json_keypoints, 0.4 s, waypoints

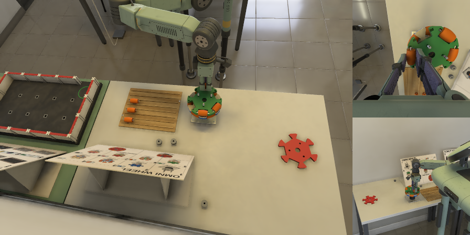R 628 82 133, 0 0 -100, 100 0 0, 22. Base. Camera 1153 135 838, -45 -18 -88, -17 98 -12
{"arm": {"points": [627.6, 82.3, 252.8, 606.7, 82.1, 132.7, 648.9, 82.2, 132.8]}, "base": [0.0, 0.0, 0.000]}

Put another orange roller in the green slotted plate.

{"arm": {"points": [627.3, 80.8, 249.9, 617.4, 80.9, 129.9, 637.8, 81.1, 129.9]}, "base": [-0.1, -0.3, 0.000]}
